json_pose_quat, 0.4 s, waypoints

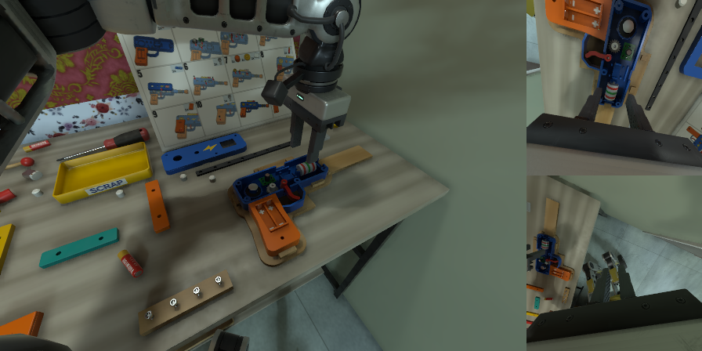R 322 -270 287, 0 0 -100, -26 -97 0, 15. L 454 9 78, 0 0 -100, 77 64 0, 44. Base. Head 12 45. Camera 119 16 330, 69 15 -71, 21 -98 0
{"right": {"position": [0.322, -0.270, 0.287], "rotation": [0.000, -0.991, 0.132, 0.000], "gripper": 0.015}, "left": {"position": [0.454, 0.009, 0.078], "rotation": [0.002, 0.423, 0.906, 0.001], "gripper": 0.044}, "base": [0.000, 0.000, 0.000], "head": [0.211, 0.785]}

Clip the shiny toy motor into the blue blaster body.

{"right": {"position": [0.322, -0.269, 0.287]}, "left": {"position": [0.401, 0.156, 0.098], "rotation": [-0.001, 0.312, 0.950, -0.001]}}
